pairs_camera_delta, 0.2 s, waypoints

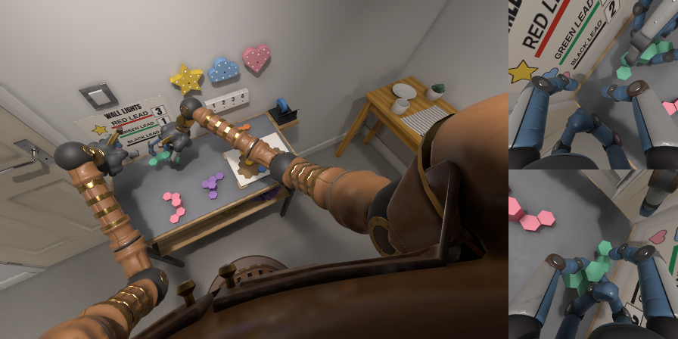R -391 -67 954, -57 56 61, -31 -83 47, 32, tips 0 -26 180, 52 0 179, 0 25 180, 26 0 113. L -534 -44 857, -16 -3 99, 96 -25 14, 50, tips 0 35 179, 52 0 179, 0 -35 179, 26 0 113. Base. Camera 915, 0 -50 -87

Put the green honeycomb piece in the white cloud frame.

R: position x=+23 y=+1 z=-2 rotation rx=-0.5 ry=+3.8 rz=+6.5 grip=-15 thumb thumb_x=+0 thumb_y=+9 thumb_z=-4 index index_x=+1 index_y=+0 index_z=+1 middle middle_x=+0 middle_y=-12 middle_z=-6 ring ring_x=+0 ring_y=+0 ring_z=+1 | L: position x=+0 y=+0 z=+0 rotation rx=+0.0 ry=-0.1 rz=+0.0 grip=+1 index index_x=+0 index_y=+0 index_z=+0 middle middle_x=+0 middle_y=+0 middle_z=+0 ring ring_x=+0 ring_y=+0 ring_z=+0 | base forward=+0 left=+0 turn_left=+0.0
